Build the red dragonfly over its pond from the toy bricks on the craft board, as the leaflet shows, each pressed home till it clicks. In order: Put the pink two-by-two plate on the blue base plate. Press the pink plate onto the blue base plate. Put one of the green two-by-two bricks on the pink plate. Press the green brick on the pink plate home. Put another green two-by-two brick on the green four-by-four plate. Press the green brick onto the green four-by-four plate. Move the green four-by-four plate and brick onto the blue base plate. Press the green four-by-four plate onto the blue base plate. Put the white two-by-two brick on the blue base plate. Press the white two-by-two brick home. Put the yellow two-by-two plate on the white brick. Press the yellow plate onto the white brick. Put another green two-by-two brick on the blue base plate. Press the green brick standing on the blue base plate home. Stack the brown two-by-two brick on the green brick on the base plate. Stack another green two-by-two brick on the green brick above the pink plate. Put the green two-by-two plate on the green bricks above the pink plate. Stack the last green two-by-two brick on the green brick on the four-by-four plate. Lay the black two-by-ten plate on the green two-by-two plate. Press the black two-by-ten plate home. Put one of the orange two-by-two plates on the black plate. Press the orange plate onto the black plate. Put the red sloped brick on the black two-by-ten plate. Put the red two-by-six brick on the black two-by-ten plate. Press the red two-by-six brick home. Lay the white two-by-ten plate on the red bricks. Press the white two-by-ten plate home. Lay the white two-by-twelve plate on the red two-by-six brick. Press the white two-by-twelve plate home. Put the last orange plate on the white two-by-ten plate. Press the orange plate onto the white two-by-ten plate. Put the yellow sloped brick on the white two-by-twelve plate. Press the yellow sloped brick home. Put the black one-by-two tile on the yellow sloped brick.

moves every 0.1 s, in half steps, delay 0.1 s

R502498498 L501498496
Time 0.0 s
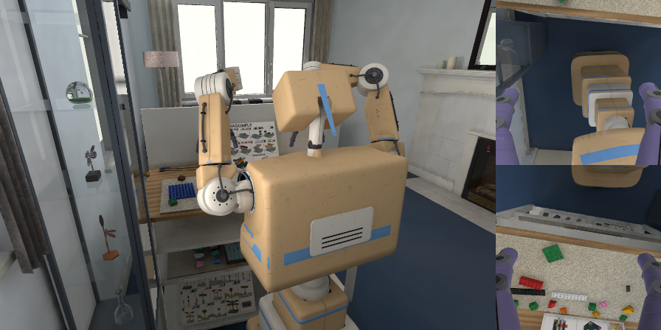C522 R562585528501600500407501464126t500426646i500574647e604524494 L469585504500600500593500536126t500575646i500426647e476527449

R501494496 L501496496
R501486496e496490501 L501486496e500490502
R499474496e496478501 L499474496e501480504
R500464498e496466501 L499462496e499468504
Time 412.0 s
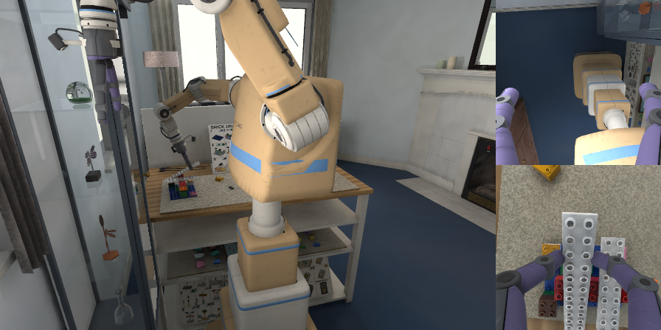C522 R426631582531594512531502405025t500478645i500520646e447538583 L432530392496600499477500597126t500575646i500426647e488475392

R502518498488500533500
R499518496488500533500
R499516496490500531500
R502508498494502522500
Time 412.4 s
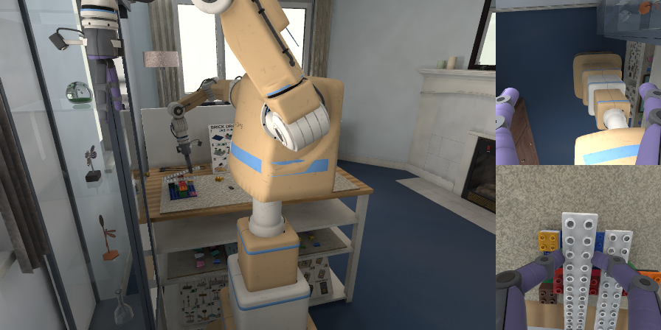C522 R426636581509599505531502405025t500478645i500520646e461539592 L432530392496600499477500597126t500575646i500426647e488475392

hold
R502496500498500502500
hold
hold
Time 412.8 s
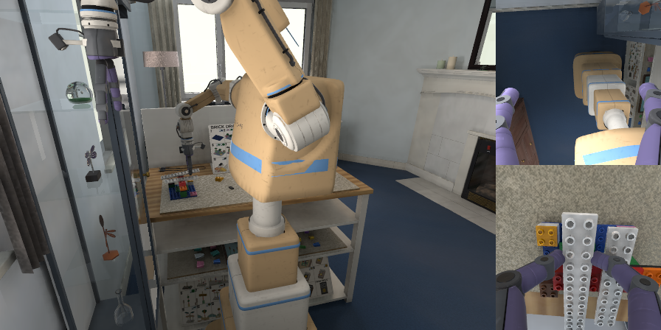C522 R426637581500600502530502405025t500478645i500520646e467540595 L432530392496600499477500597126t500575646i500426647e488475392

R502500500
R502504500498500502500
R502506500
R502504500
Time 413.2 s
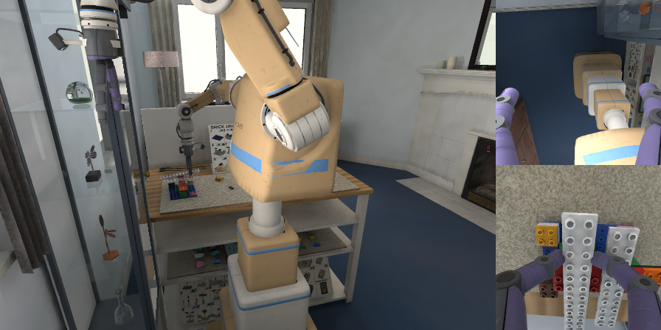C522 R425638581500600501530501405025t500478645i500520646e468540595 L432530392496600499477501597126t500575646i500426647e488475392

hold
hold
hold
R504496497
hold
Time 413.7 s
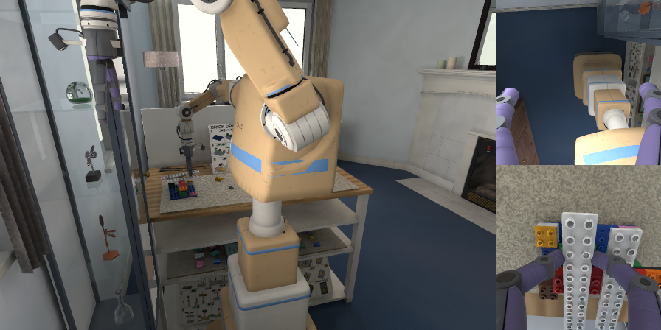C522 R425639582499600501530501405025t500478645i500520646e468540595 L432530392496600499477501597126t500575646i500426647e488475392

R504498497
hold
hold
hold
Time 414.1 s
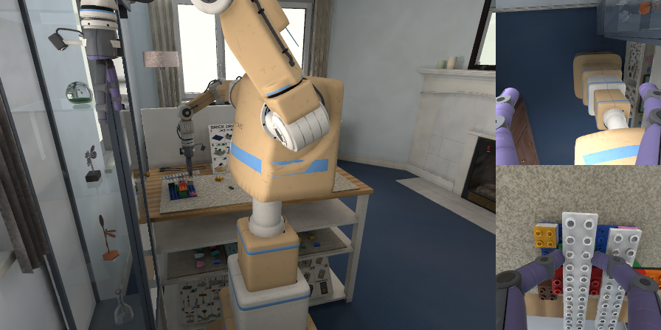C522 R426639581499600501530501405025t500478645i500520646e468540595 L432530392496600499477501597126t500575646i500426647e488475392

Rt500512496i500482494
Rt500501500i500499500
Rt500498500i500502500
Rt500498500i500502500
hold
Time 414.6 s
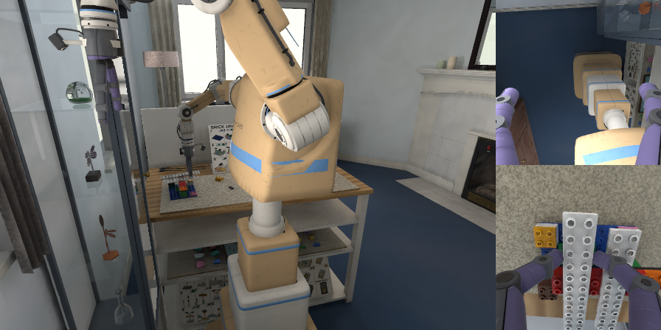C522 R426639581499600501530501405030t500476646i500522646e468540595 L432530392496600499477501597126t500575646i500426647e488475392

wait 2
R502496500
R502492502i500501499
R502488500
R502482500
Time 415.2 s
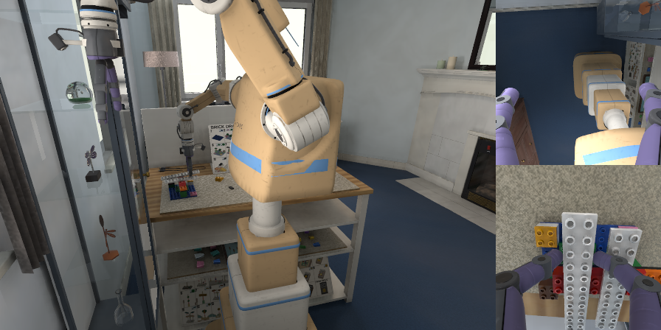C522 R425638582499600501530501405031t500475646i500523646e468540595 L432530392496600499477501597126t500575646i500426647e488475392

R502476500
R504474497
R504476497i500501501
R504482499t500499500
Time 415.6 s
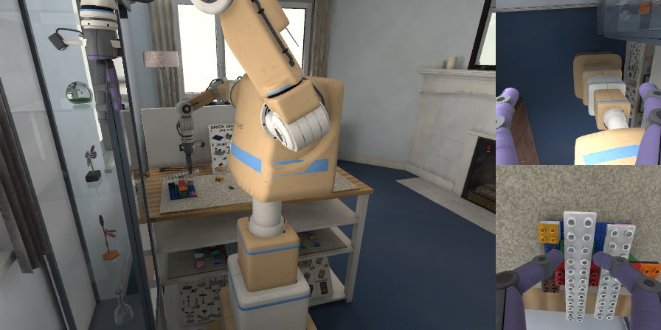C522 R426634582499600501530501405032t500475646i500524645e469540596 L432530392496600499477501597126t500575646i500426647e488475392

Ri500501501
R502494498i500501500
hold
hold
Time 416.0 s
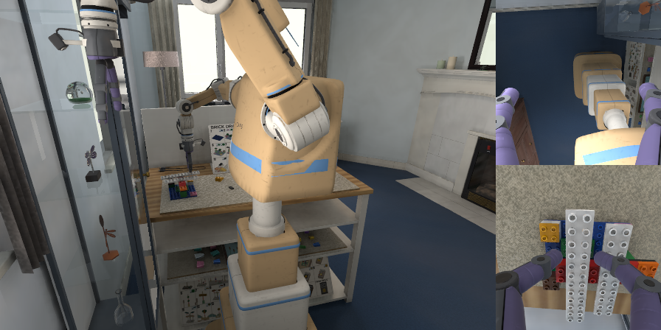C522 R426633582499600501530501405034t500475646i500525646e470540596 L432530392496600499477501597126t500575646i500426647e488475392

R502490498
R502486498t500504500i500496500
R504488499
Rt500504500i500496500
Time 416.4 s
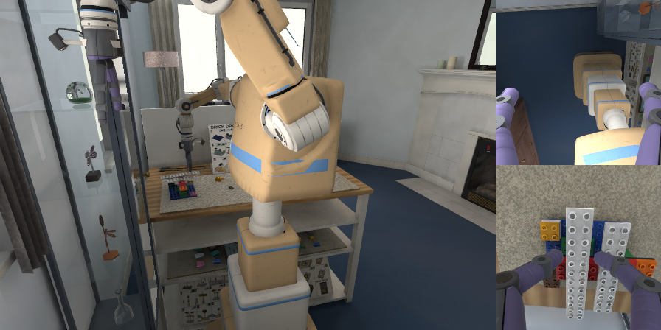C522 R425632582499600501530501405031t500476646i500524646e470540596 L432530392496600499477501597126t500575646i500426647e488475392

R502496498t500504500i500496500
Rt500504500i500496500
Rt500504500i500496500
Rt500504500i500496500
